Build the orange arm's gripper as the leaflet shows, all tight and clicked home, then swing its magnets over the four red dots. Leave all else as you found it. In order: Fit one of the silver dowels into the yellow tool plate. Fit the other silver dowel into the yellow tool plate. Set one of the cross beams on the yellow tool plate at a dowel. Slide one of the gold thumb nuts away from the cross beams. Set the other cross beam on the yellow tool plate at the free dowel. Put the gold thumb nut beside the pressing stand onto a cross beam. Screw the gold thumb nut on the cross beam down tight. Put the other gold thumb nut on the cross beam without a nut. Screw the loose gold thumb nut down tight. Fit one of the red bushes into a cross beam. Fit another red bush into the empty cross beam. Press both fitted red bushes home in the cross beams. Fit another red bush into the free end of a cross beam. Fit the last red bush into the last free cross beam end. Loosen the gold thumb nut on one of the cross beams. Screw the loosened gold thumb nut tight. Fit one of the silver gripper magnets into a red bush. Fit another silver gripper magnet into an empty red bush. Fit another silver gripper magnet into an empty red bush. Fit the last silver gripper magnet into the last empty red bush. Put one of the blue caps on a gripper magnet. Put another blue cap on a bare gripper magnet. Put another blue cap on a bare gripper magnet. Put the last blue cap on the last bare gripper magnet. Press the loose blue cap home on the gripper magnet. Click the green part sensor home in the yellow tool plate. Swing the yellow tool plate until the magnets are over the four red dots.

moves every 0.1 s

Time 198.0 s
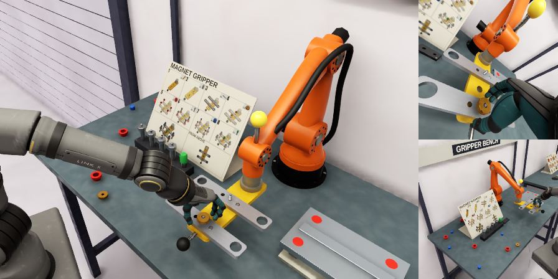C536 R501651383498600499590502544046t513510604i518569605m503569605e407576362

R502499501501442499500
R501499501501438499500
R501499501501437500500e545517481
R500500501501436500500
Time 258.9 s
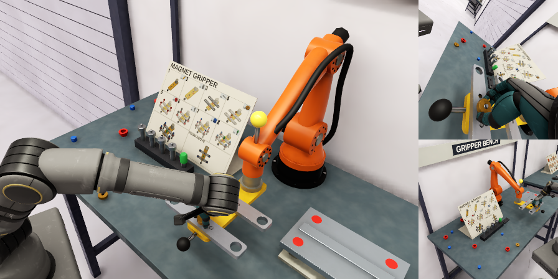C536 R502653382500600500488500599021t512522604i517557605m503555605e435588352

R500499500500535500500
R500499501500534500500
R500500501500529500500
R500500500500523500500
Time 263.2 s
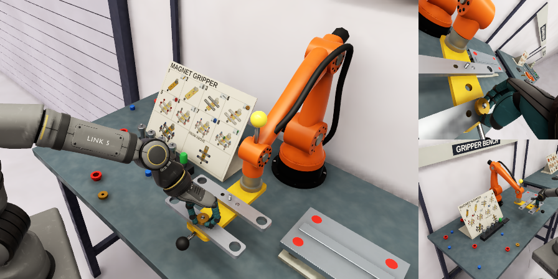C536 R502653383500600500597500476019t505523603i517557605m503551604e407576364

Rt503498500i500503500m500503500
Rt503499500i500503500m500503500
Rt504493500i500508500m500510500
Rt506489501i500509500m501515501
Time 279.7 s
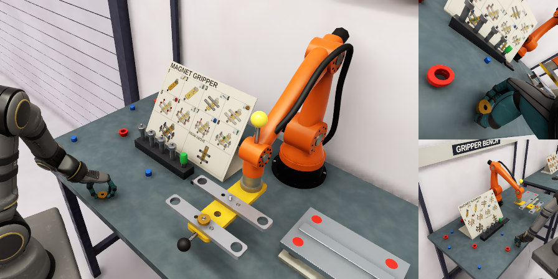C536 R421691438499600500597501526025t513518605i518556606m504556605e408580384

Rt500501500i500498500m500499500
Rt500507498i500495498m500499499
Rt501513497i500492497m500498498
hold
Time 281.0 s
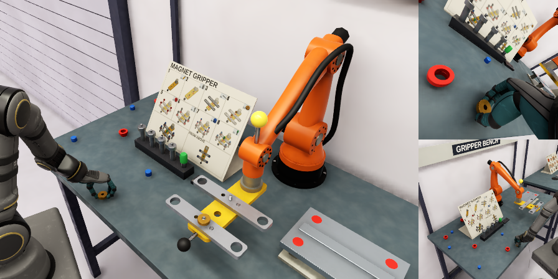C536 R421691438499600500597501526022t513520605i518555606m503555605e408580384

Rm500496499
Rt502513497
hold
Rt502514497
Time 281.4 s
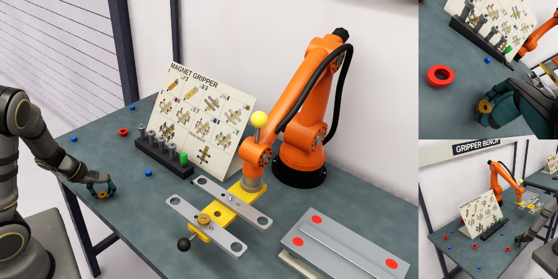C536 R421691438499600500597501526022t513520604i518555606m503554605e408580384

hold
R501496500i499489497
R501490500
R502481500
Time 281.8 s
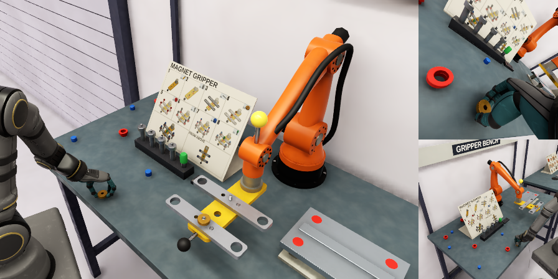C536 R421689438499600500597501526022t513520605i518555606m503554605e408579383

R504473499
R509468495500499500500
R517466490500497500500
R524467484500495500500
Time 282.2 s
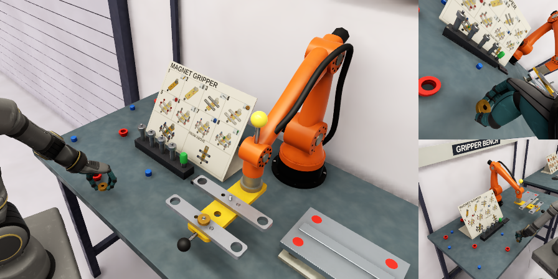C536 R425679436499600500596501528022t513520605i517555606m503554605e399576373

R530470481500494500500
R532471479500493500500
R532471478500493500500
R532470477500493500500
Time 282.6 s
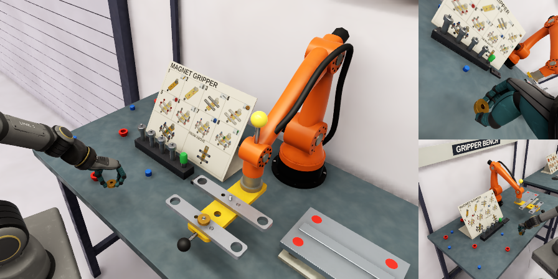C536 R435669430499600500594501535021t513521605i518555606m503552604e387575361

R532470476500493499500
R533471476499492499500
R535474478499491499500t501514496i500488496m501500500
R537476481499489500500
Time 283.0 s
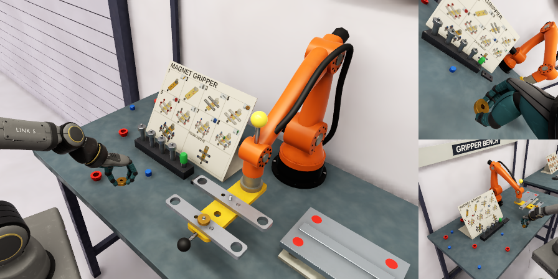C536 R445660422500600500590500543020t512521604i518555606m504552605e383577352

R539478484500486500500
R541479485500484500500
R542480485500483500500
R543481484499483499500
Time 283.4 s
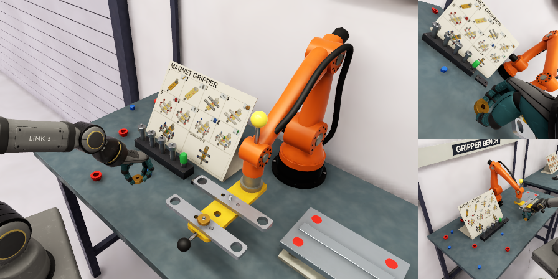C536 R459653417499600500581501559020t512521604i519555606m504553605e388577348

R543481483499483499500
R544481483500483499500
R544482482500483499500t504513497
R544482482500482499500e529501500
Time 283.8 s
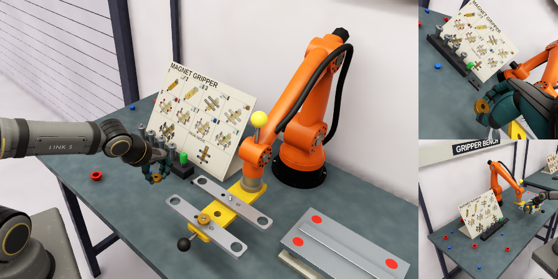C536 R471647412500600500570500572020t512521604i519555606m504553605e397577346

R543482480500482499500
R543484481500483500500
R543486482500483500500e532502512
R543487486500483499500
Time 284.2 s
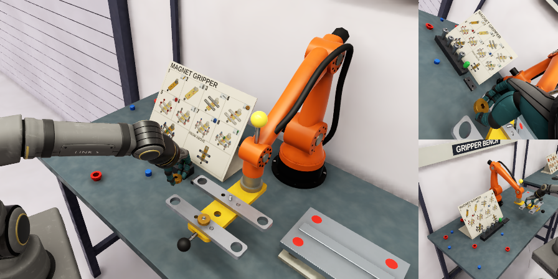C536 R487641406500600500552500586021t513521604i519555606m504553605e406577349

R545491489500481499500
R548497491500480499500
R550503492499479500500
R550506492499479500500
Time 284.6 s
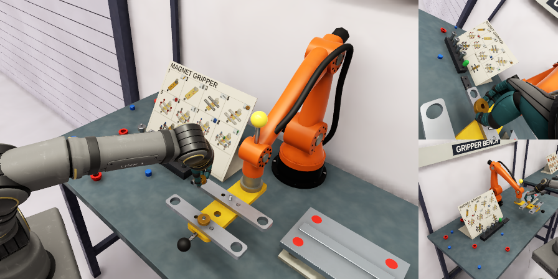C536 R502639403500600500530500595021t513521604i519555606m504553605e425585343

R549506492499479500500
R544508492500481499500
R535512495500486499500
R524515499
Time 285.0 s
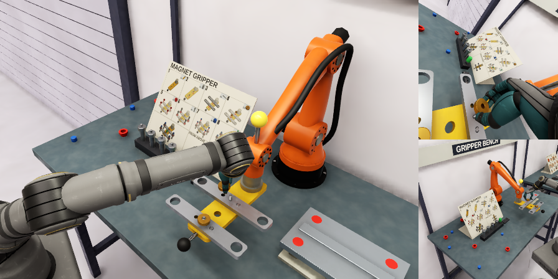C536 R516643400500600500510500600021t513521604i519555606m504553605e444599345

R513515501
R506511502
R501506501
R500502501500500500500
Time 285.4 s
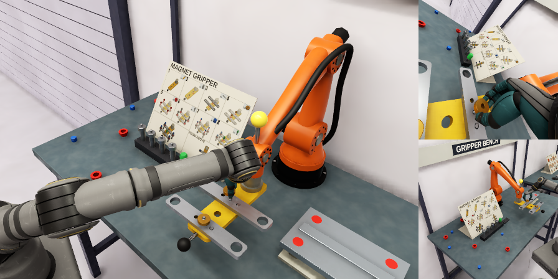C536 R519647401501600500509500600021t513521604i519555606m504553605e448603346

hold
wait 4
R499500500
hold
hold
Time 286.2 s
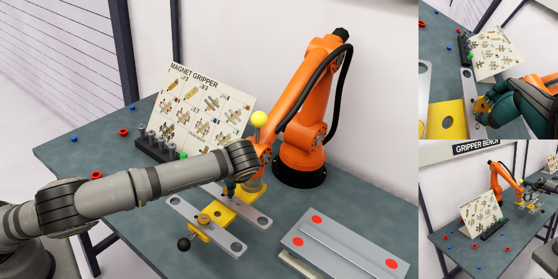C536 R518647401500600500509500600021t513521604i519555606m504553605e447603346

hold
R501499500500500501500
R502500500
R503500500501500502500
R503501501502500503500
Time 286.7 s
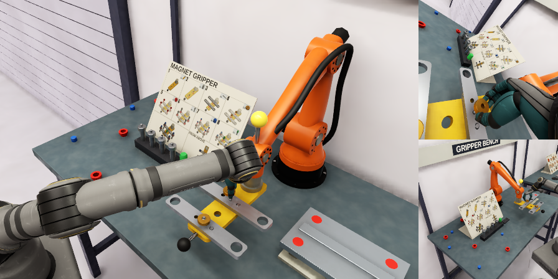C536 R519647401499600500509500600021t513521604i519555606m504553605e448604347

R503500501502500503500
R503500501502500503500
R503499500501500502500
R502500500501500502500
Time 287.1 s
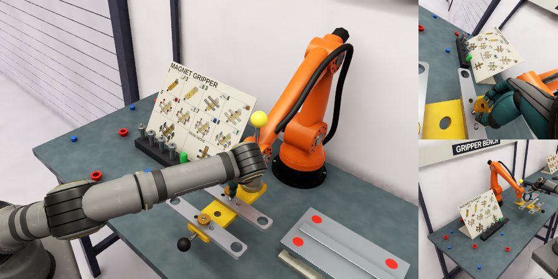C536 R520647401496600502509498600021t513521604i519555606m504553605e450606348

hold
hold
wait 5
R501500500
hold
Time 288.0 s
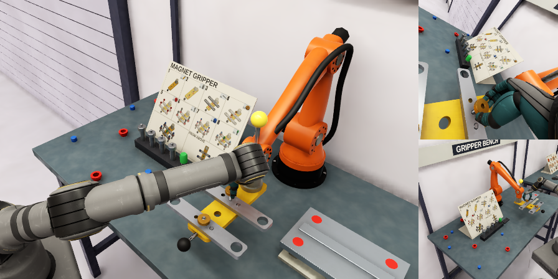C536 R520647401495600503509498600021t513521604i519555606m504553605e451607348

R501502500
Rt503514496i498487495m499500500
R500503500
hold
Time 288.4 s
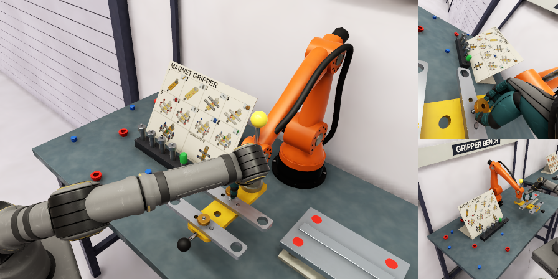C536 R520648401495600503509498600021t514521604i517555605m503553605e451607348

R500503499
Rt503513497i500488497
hold
hold
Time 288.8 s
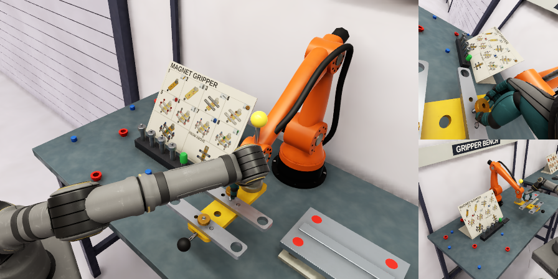C536 R520648401495600503509498600021t514522604i517556606m503553605e451607348

Rt502512497i500486496
hold
hold
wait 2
R500501500
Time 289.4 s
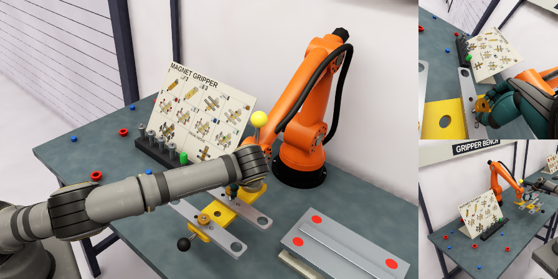C536 R520648401495600503509498600020t514522604i518556606m503553605e451607348

R500500500
hold
R500499500m500497499
hold
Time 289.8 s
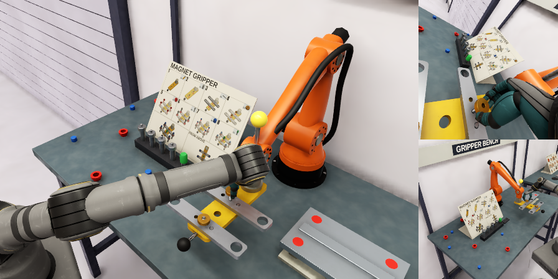C536 R520648401495600503509498600020t514522604i518556606m503553605e451607348

hold
hold
hold
hold
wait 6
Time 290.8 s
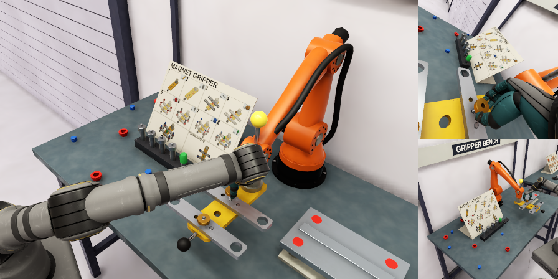C536 R520647401495600503509498600020t514521604i518556606m503552604e451607348

Rt500512497m501499499
hold
hold
R499500500
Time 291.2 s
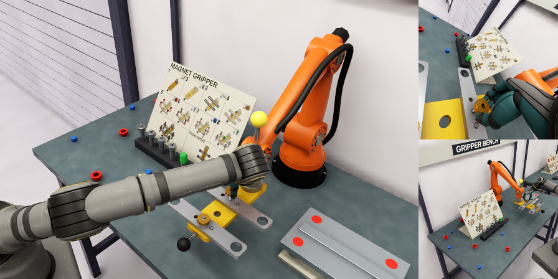C536 R520647401495600503509498600020t513521604i518555606m504552604e451607348

hold
hold
R500500500
R500501500t503513497
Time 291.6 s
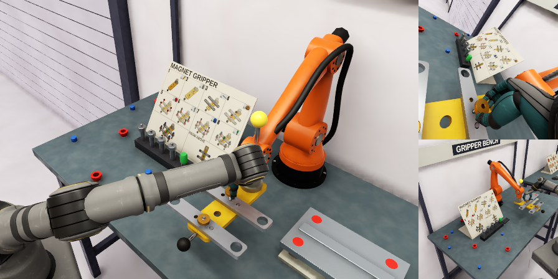C536 R520648401495600503509498600020t512521604i518555606m504552604e450607348

hold
R500501500
hold
hold
R500501500
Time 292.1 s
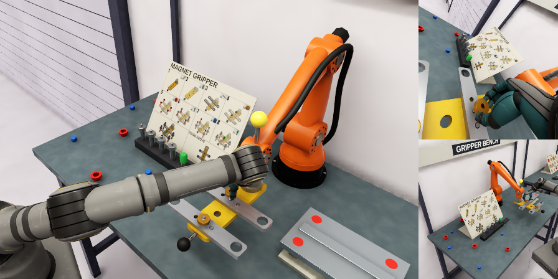C536 R520648401495600503509498600020t513521604i518555606m504552604e450607347

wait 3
R500499500
hold
hold
R500500500
R500501501
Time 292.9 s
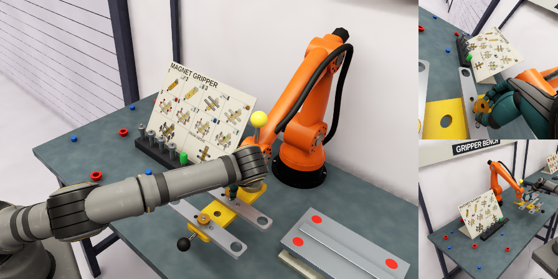C536 R520648401495600503509498600020t513521604i518555606m504552604e450607347

R500502501
R500503500
R500503500
R500504501
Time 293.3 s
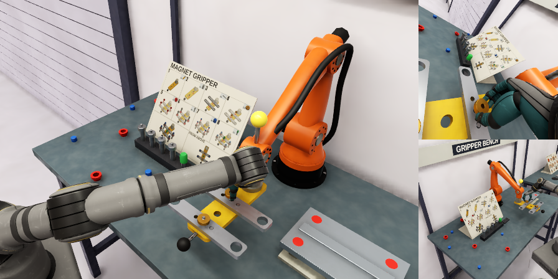C536 R520649401495600503509498600020t513521604i518555606m504552604e451607347

R500504501
R500504501
R501503501m500500501
R501502501
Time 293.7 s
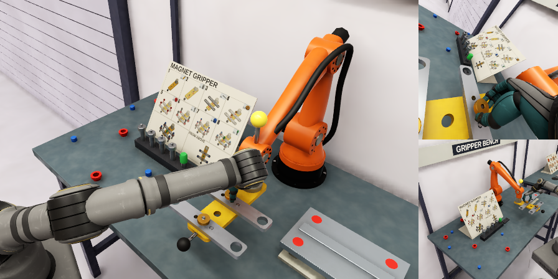C536 R520651401495600503509498600021t513520604i518555606m504552604e451607347

hold
R500501501m500499499
hold
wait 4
R500500501500504500500
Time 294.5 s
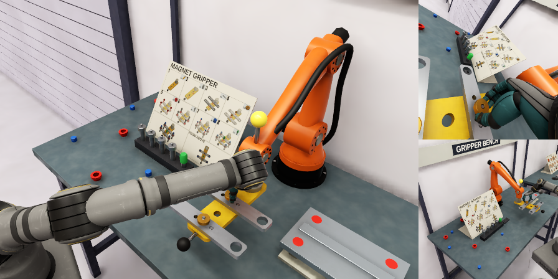C536 R520651401495600503509498600021t513520604i518554606m504552604e451608347

R500500500500508500500
R500500500500515500500e487484493
R500500499500520500500
R500500499500524500500
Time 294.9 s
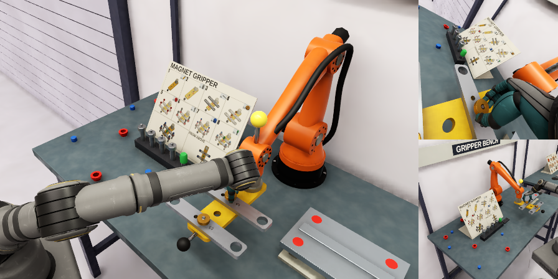C536 R520651401495600503522498598021t512520604i518554606m504552604e447603345

R500500499500525500500
R500501499500525500500
R500501499500525500500
R500501499500525500500
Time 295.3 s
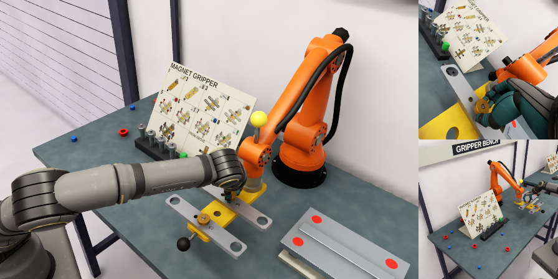C536 R520651401496600504549498587020t512520604i518554606m504552604e441596344

R500500499500525500500
R500500498500524500500
R500501498500524500500t505514497
R500501498500525500500
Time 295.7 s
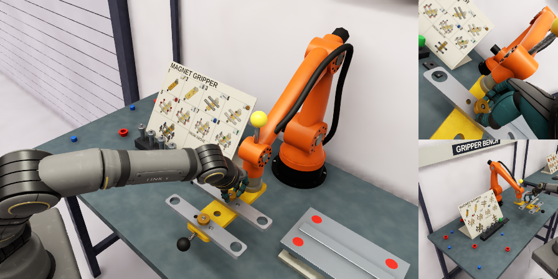C536 R520651401498600505574498567020t513520604i518555606m504552604e435590347

R500500498500525500500e484486513
R499501499500525500500e486488512
R499501499500525500500e488490512
R499501500500525500500e488490514
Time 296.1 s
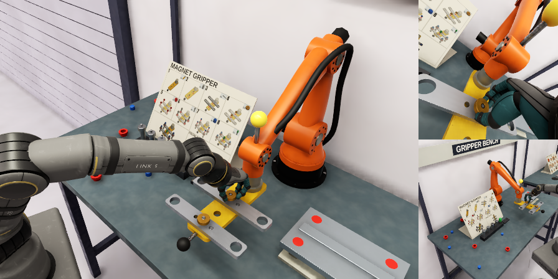C536 R519651401499600506590498543020t514520604i518555606m504552604e430585351

R499501500500525500500e490491515
R499501500500524500500e491493515
R499501500500524500500e493495514
R499500500499525500500e495497513
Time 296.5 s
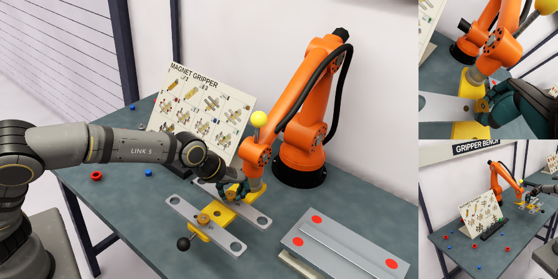C536 R519651401501600506599498517020t514520604i518555606m504552604e427583356

R499500500499525500500t502514497e499498510
R499501500499525500500e502500508
R500501500500525500500e506502505
R500501500500525500500e509505503
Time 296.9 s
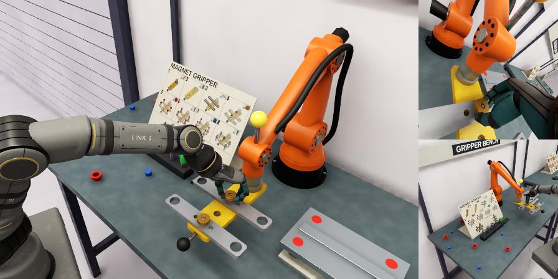C536 R519651401502600505599498488020t513520605i518555606m504552604e427583359

R499501500500525500500e511507502
R499501500500521500500e511507500
R500501500500517500500
R500500500500510500500e508505499
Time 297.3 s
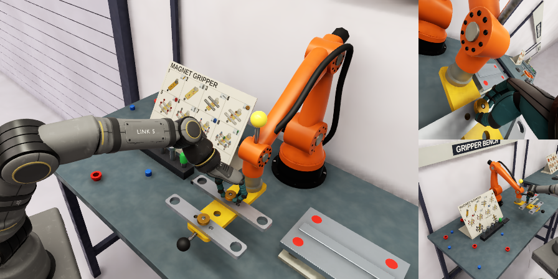C536 R519651401504600505594498465020t513520605i518555606m504552604e430584359

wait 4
R500501500t501507499i499494498
Rt500499500i500499500m500499500
Ri500501500m500501500
Rt500498500i500502500m500502500
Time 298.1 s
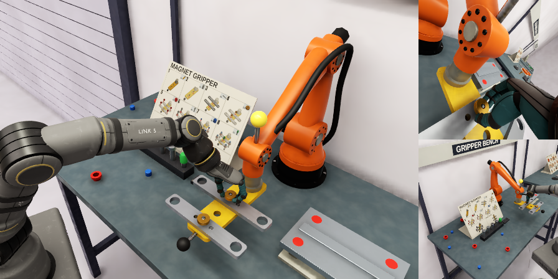C536 R519651401504600505593498463023t513519605i519557606m504552604e431585359

Rt500498500i500502500m500503500
Rt500497500i500503500m500504500
Rt500493500i500509500m500510501
Rm500511501
